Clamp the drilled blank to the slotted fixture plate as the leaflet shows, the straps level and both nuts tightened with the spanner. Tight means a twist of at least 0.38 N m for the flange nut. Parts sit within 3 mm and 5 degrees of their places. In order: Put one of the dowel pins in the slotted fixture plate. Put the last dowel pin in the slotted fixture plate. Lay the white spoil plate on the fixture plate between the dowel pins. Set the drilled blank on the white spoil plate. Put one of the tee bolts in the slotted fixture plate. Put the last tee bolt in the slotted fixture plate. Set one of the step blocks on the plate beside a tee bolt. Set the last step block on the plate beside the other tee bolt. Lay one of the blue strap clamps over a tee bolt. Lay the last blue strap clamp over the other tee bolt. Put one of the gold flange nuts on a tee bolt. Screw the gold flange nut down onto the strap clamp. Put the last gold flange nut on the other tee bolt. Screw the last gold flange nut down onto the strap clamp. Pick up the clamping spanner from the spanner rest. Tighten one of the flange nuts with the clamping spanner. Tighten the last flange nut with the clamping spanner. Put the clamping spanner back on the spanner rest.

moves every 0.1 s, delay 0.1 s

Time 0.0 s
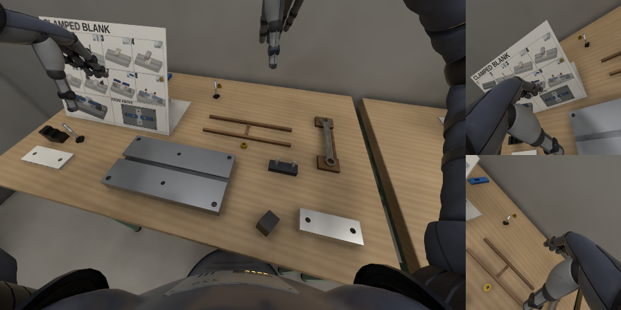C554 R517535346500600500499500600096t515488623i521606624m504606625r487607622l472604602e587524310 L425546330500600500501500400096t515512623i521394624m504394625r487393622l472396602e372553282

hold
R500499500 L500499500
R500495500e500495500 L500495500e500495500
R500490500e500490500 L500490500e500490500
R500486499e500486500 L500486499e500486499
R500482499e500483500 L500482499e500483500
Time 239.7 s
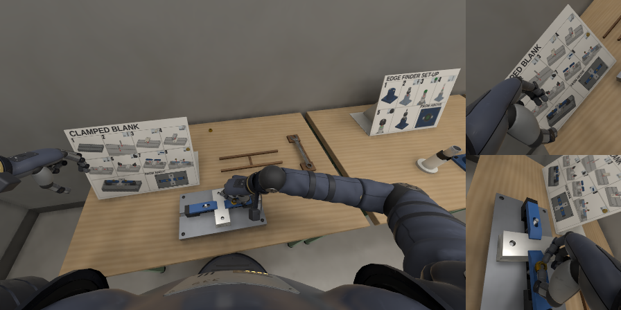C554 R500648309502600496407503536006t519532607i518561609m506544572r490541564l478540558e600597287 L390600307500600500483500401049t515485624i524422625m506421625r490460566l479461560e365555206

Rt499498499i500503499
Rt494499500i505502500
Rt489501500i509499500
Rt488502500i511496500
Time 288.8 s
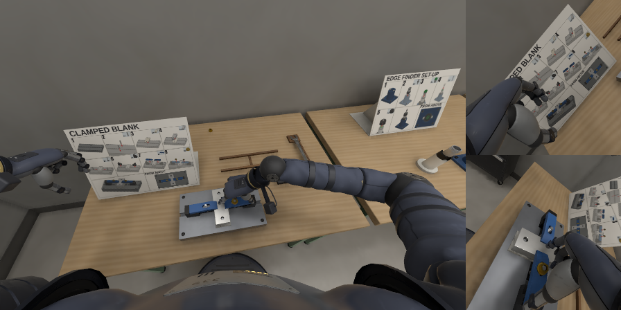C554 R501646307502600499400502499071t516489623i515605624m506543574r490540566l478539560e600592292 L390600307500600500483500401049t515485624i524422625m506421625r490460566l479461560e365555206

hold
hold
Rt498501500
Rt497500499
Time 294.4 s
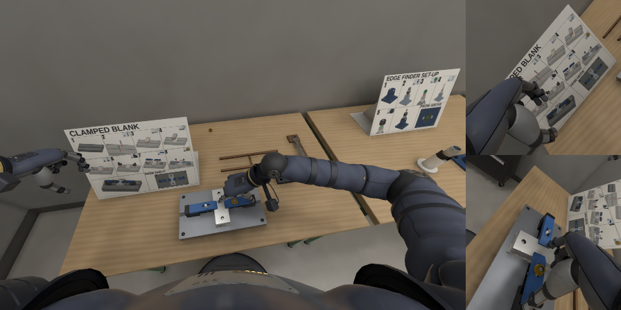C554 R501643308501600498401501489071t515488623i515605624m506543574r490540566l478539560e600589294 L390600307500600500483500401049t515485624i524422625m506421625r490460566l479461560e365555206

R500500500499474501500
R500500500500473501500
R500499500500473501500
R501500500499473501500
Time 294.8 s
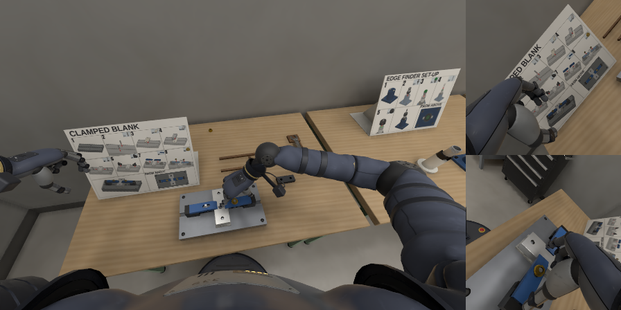C554 R501643308501600498412500453071t515488623i515605624m506543574r490540566l478539560e594587300 L390600307500600500483500401049t515485624i524422625m506421625r490460566l479461560e365555206

R500500501499472501500
R500500500500472501500
R500500500500473501500
R500500500500473501500
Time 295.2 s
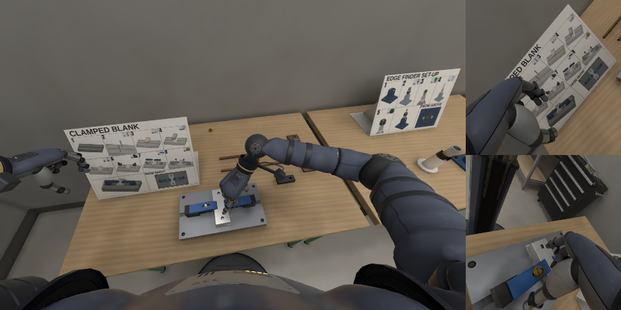C554 R501643308500600497438498421071t515488623i515605624m506543574r490540566l478539560e585587304 L390600307500600500483500401049t515485624i524422625m506421625r490460566l479461560e365555206

R500500500500472501500
R500500500500472500500
R500500501499473500500
R500500501499473501500
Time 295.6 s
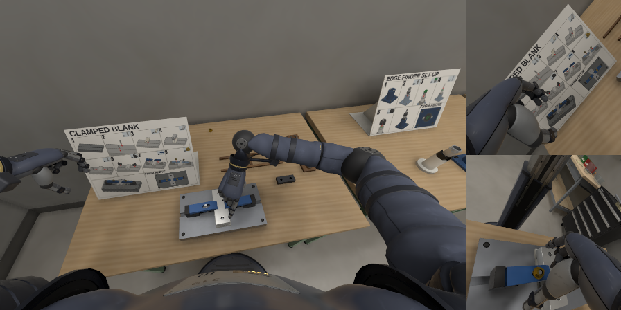C554 R501643308500600497470497405071t515488623i515605624m506543574r490540566l478539560e578586308 L390600307500600500483500401049t515485624i524422625m506421625r490460566l479461560e365555206

R501500500500473501500
R501499499500473501500
R500499500500479500500
R499500500500490500500
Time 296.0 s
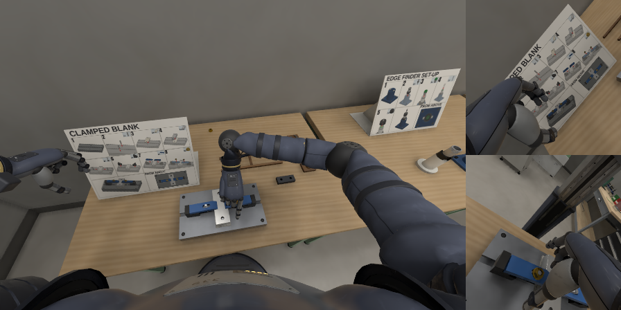C554 R501642308499600496515496401071t515488623i515605624m506543574r490540566l478539560e566585312 L390600307500600500483500401049t515485624i524422625m506421625r490460566l479461560e365555206

R500500500500497500500
hold
hold
R500500500
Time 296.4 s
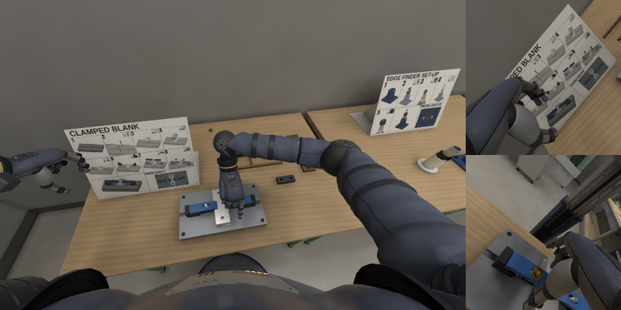C554 R501643308500600496520496402071t515488623i515605624m506543574r490540566l478539560e566585312 L390600307500600500483500401049t515485624i524422625m506421625r490460566l479461560e365555206

hold
hold
R500501500e499518491
R500504500e497529484
R500506499e498517490
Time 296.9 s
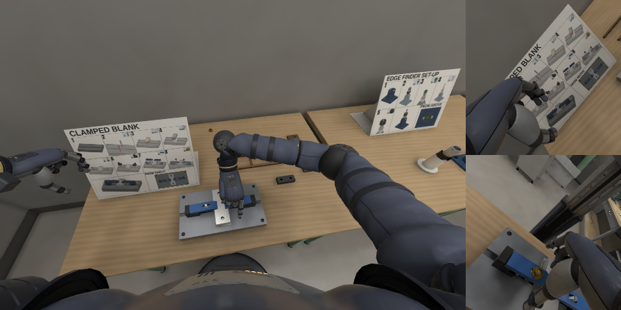C554 R501643308499600496520496402071t515488623i515605624m506543574r490540566l478539560e566587310 L390600307500600500483500401049t515485624i524422625m506421625r490460566l479461560e365555206

R500506499e499502499
R500506500e500497502
R500506500e500497502
R500504500
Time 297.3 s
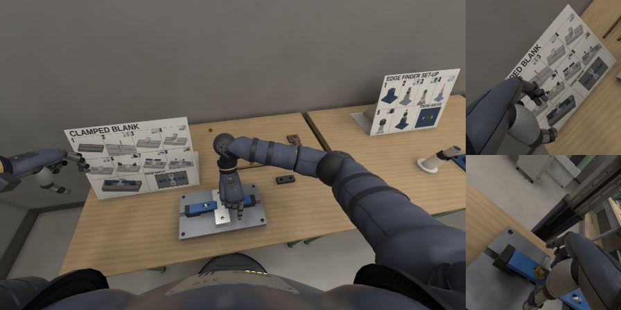C554 R501646308500600496520496402071t515488623i515605624m506543574r490540566l478539560e565591309 L390600307500600500483500401049t515485624i524422625m506421625r490460566l479461560e365555206

hold
hold
Rt500507501i500496501
hold
Rt500507501i500495501
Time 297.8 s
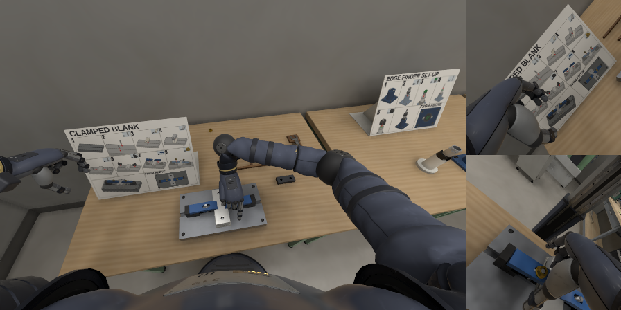C554 R501646308500600496520496402067t515490623i515603625m506543574r490540566l478539560e565591309 L390600307500600500483500401049t515485624i524422625m506421625r490460566l479461560e365555206

Rt500504501i500493501
Ri500493500
hold
Ri500496500
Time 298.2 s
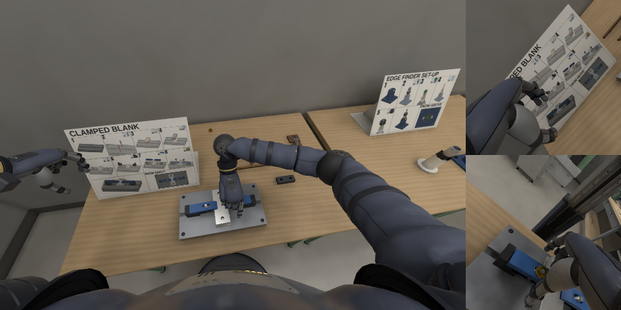C554 R501646308500600496520496402057t515496625i515594625m506543574r490540566l478539560e565591309 L390600307500600500483500401049t515485624i524422625m506421625r490460566l479461560e365555206

Ri500494497
Rt500494499i500494496
Ri500494492
Ri500496492
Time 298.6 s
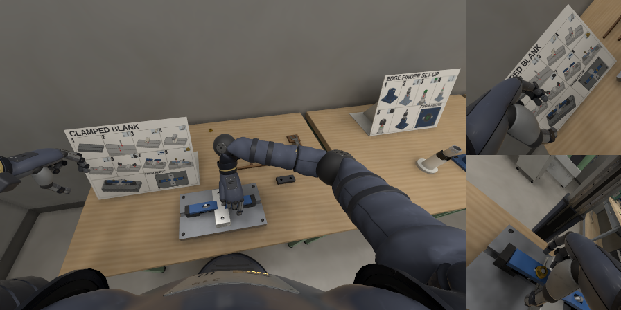C554 R501646308500600496520496402056t515494625i515587622m506543574r490540566l478539560e565591309 L390600307500600500483500401049t515485624i524422625m506421625r490460566l479461560e365555206

Ri500496492
Ri500496492
Ri501495492
Ri501495495
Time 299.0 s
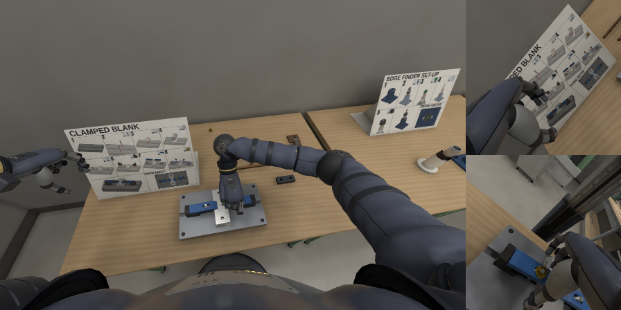C554 R501646308500600496520496402056t515491624i515582613m506543574r490540566l478539560e565591309 L390600307500600500483500401049t515485624i524422625m506421625r490460566l479461560e365555206

Ri501495498
Ri501495500
Ri501495500
Ri501495500
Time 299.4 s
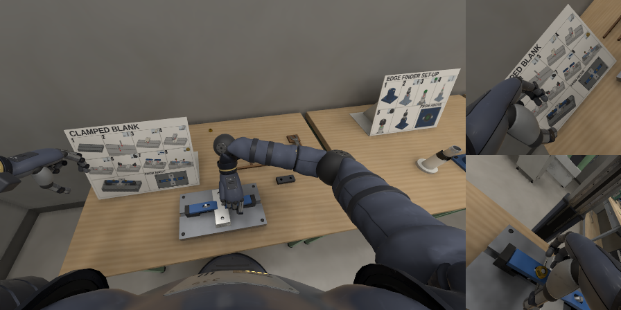C554 R501646308500600496520496402052t515491624i517574608m506543574r490540566l478539560e565591309 L390600307500600500483500401049t515485624i524422625m506421625r490460566l479461560e365555206

Ri500495500
Ri500495500
Ri500495500
Ri501495500
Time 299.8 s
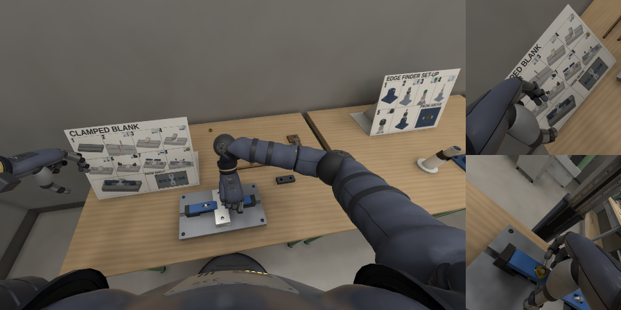C554 R501646308500600496520496402049t515491624i517568608m506543574r490540566l478539560e565591309 L390600307500600500483500401049t515485624i524422625m506421625r490460566l479461560e365555206

Ri501495500
Ri501495500
Ri500495500
Ri500495500
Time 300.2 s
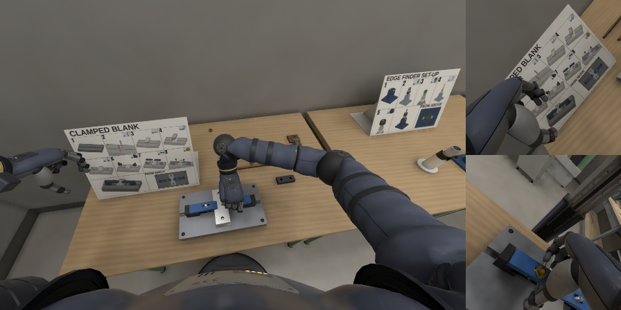C554 R501646308500600496520496402046t515491624i518562608m506543574r490540566l478539560e565591309 L390600307500600500483500401049t515485624i524422625m506421625r490460566l479461560e365555206

Ri500495500
Ri501495500
Ri501495500
Ri501495500
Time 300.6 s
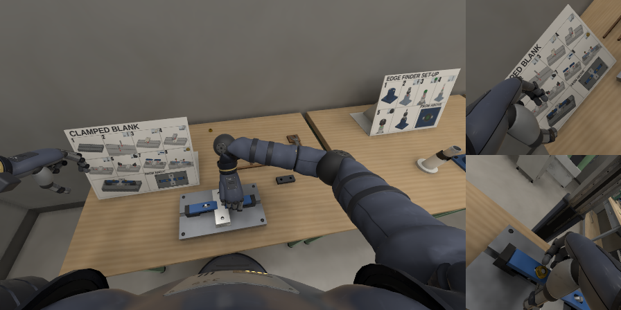C554 R501646308500600496520496402043t515491624i519556608m506543574r490540566l478539560e565591309 L390600307500600500483500401049t515485624i524422625m506421625r490460566l479461560e365555206

Rt500502501i500499500
Rt500507501i500498498r500500499l501500499
Rt500504500i500498499r501500500l501500500
Rt499503500i500497500
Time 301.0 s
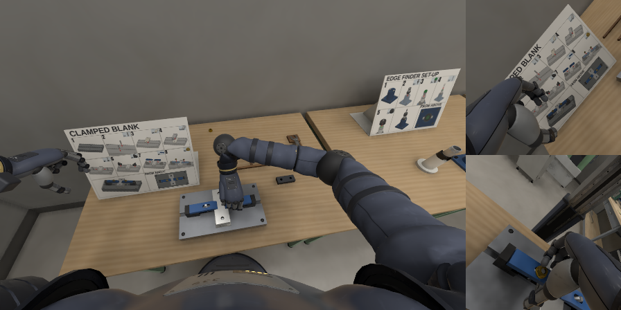C554 R501646308500600496520496402040t515493625i519553608m506543574r490540566l478539559e565591309 L390600307500600500483500401049t515485624i524422625m506421625r490460566l479461560e365555206

Rt499502500i500498501r500500501
Rt500503500
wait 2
Rt500501500
Rt500502500
hold
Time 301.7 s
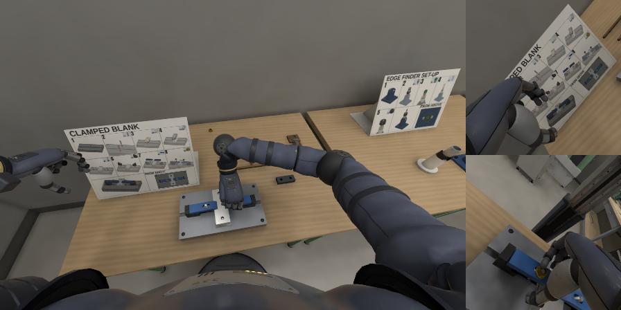C554 R501646308500600496520496402031t515501625i519551608m506543574r490540566l479539560e565591309 L390600307500600500483500401049t515485624i524422625m506421625r490460566l479461560e365555206

Rt500502500
hold
Rt500502500
Rt500502499
hold
Rt500503496
Rt500505492
hold
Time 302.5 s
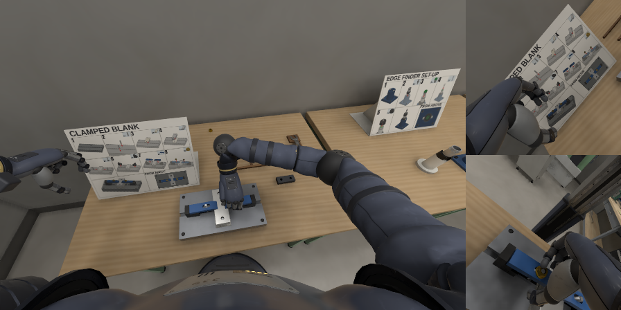C554 R501646308500600496520496402026t515506622i519551608m506543574r490540566l479539560e565591309 L390600307500600500483500401049t515485624i524422625m506421625r490460566l479461560e365555206

Rt500504492
Rt500505491
Rt500505492
Rt500505494
Rt501505497
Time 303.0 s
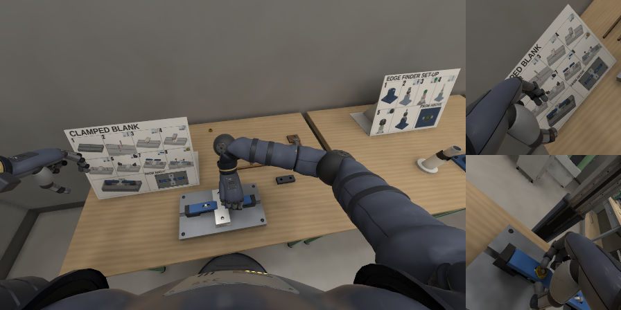C554 R501646308500600496520496402017t516515608i519551608m506543574r490540566l479539560e565591309 L390600307500600500483500401049t515485624i524422625m506421625r490460566l479461560e365555206

hold
Rt501506499
Rt501506500
Rt500505500
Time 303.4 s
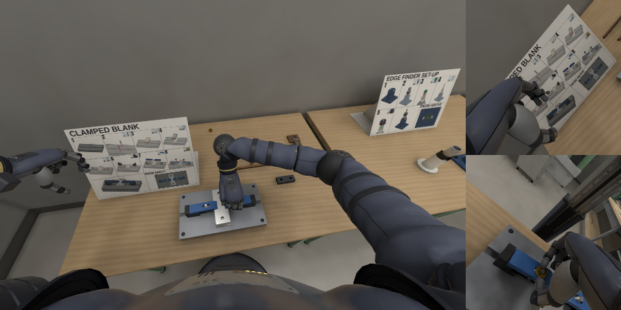C554 R501646308500600496520496402010t517522607i519551608m506543574r490540566l479539560e565591309 L390600307500600500483500401049t515485624i524422625m506421625r490460566l479461560e365555206

Rt500505500
Rt500506500
hold
Rt501506500
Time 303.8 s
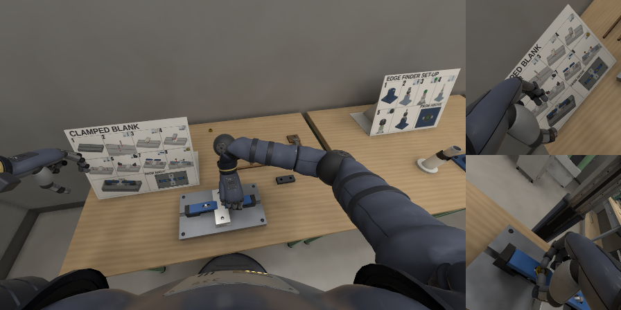C554 R501646308500600496520496402003t517529607i519551608m506543574r490540566l479539560e565591309 L390600307500600500483500401049t515485624i524422625m506421625r490460566l479461560e365555206

hold
Rt501503498i501497498r500500499
R501502499t501504497i501495497m500500498r500500497l500500498
Rt501506496i501493496m500500497l500500497
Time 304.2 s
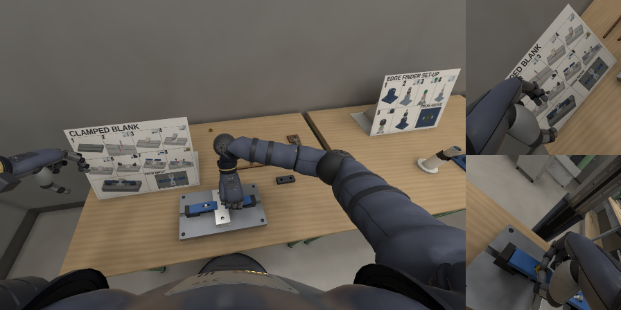C554 R501646308500600496520496402000t517531607i520550607m506543574r490540566l479539560e565591308 L390600307500600500483500401049t515485624i524422625m506421625r490460566l479461560e365555206

Ri501496497m500500497r500500497l501500497
R501501498m500500497r500500497l501500497
Ri500499499m500500497r500500497
R501501498m500500497r500500497l500500498
